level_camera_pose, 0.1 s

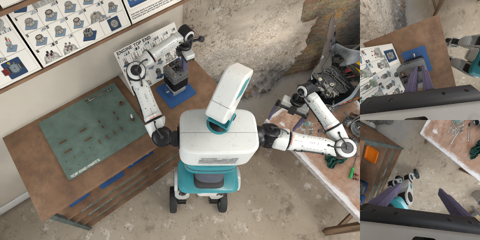R 569 1286 634, -10 98 -18, 87 0 -49, 128. L 45 1205 933, 0 100 0, 43 0 -90, 12. Base. Camera 1465, 2 89 45, 100 -2 0
R642822409490598482587500451128 L511801483500600500543500410012 B500500500

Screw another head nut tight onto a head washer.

R642822408 L511802483500600500497500400000
